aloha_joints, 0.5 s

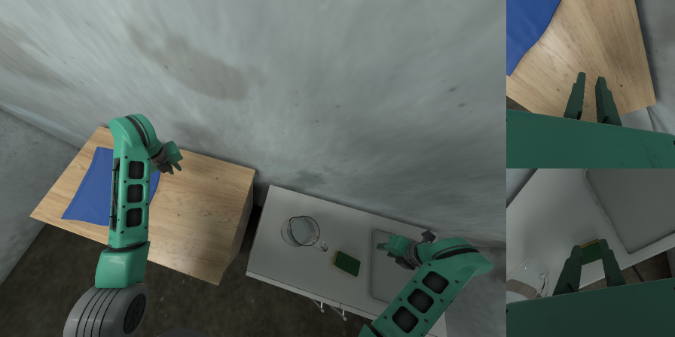R joints 32 -37 74 60 139 119 -52, 348 -454 152, 0 -1 -100, -34 -94 1, 30. L joints 17 -41 87 62 127 139 -25, 388 355 254, 0 0 -100, 71 -71 0, 18. Torso joints 440. Base. Head 17 68. Camera 254 17 838, 36 11 -93, 29 -96 0
[0.296, -0.713, 1.519, 1.079, 2.215, 2.418, -0.433, 0.18, 0.557, -0.641, 1.290, 1.042, 2.435, 2.074, -0.908, 0.29, 0.440, 0.000, 0.000, 0.000, 0.295, 1.188]

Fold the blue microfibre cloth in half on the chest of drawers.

[0.297, -0.710, 1.509, 1.082, 2.224, 2.408, -0.426, 0.18, 0.258, -0.793, 1.339, 1.233, 2.352, 2.224, -0.523, 0.29, 0.444, 0.000, 0.000, 0.000, 0.295, 1.188]
